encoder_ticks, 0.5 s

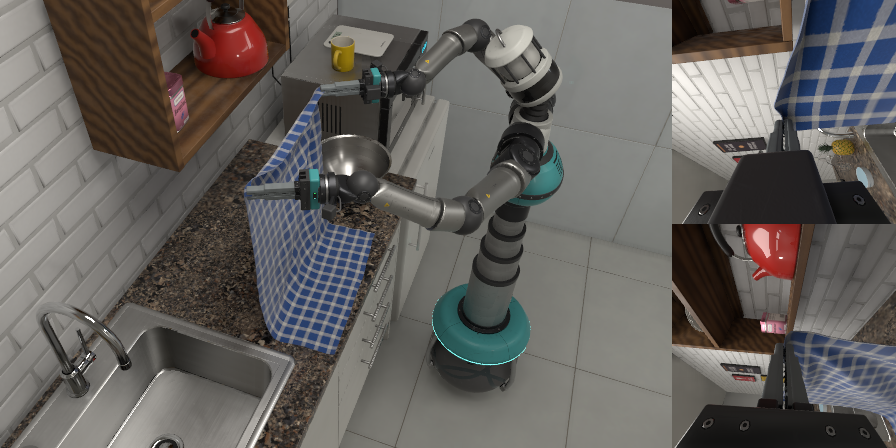R joints 137 -11 -112 75 40 -40 17, 513 274 1395, 84 54 1, 1 1 -100, 2. L joints 117 77 -85 55 74 -29 -88, 511 684 1392, 90 44 1, 1 1 -100, 2. Torso joints 277. Camera 8 1523 2241, 25 -67 -70, -93 -36 0
3611,1921,776,2901,2504,1591,2246,2,3383,2919,1080,2671,2884,1724,1045,2,277

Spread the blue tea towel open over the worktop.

3437,1908,737,2785,2350,1671,2277,0,3242,2811,1054,2537,2875,1847,1123,0,277
